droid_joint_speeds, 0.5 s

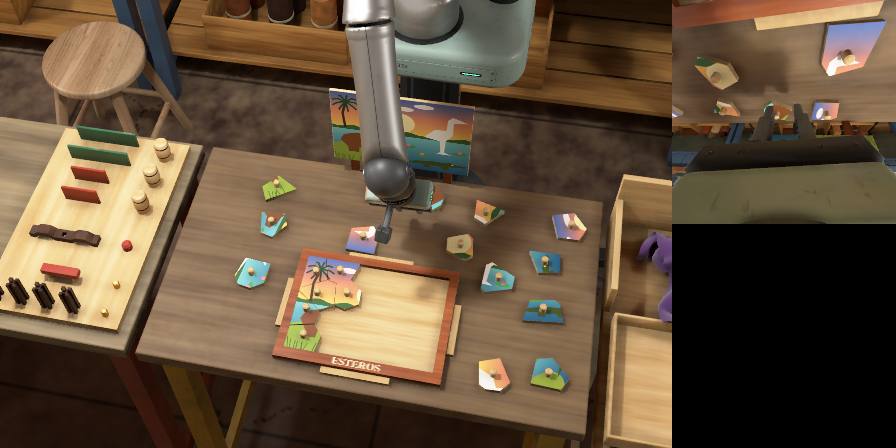R joints 11 45 19 102 -6 58 10, 472 52 61, -40 11 -91, -3 -99 -10, 28. Torso joints 588. Base. Camera 1502 222 1480, -55 -17 -81, -22 97 -5

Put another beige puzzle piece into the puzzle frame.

[-0.08, 0.00, -0.04, 0.21, 0.16, 0.00, 0.39, 0.75, 0.000, 0.000, 0.000, 0.000]
